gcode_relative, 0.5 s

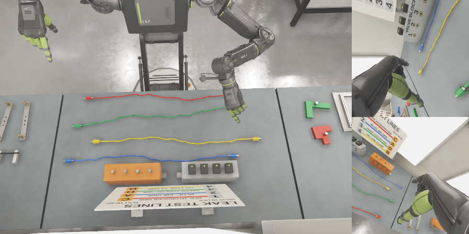R 386 -326 487, 0 0 -100, 100 0 0, 72, tips 15 -12 123, 16 105 124, 6 44 75, -10 40 67, -21 39 59. L 484 343 146, 3 58 -81, -99 13 5, 72, tips 15 12 123, 15 -106 124, 6 -44 75, -10 -40 66, -22 -38 60. Base. Camera 937 59 1140, -39 1 -92, 4 100 -1

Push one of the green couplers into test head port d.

T1 G91 G1 X0.1 Y0.3 Z0.0 A0.0 B0.0 C0.0 S71.9
T2 G91 G1 X-32.9 Y31.2 Z-5.2 A7.9 B0.0 C-2.1 S71.9
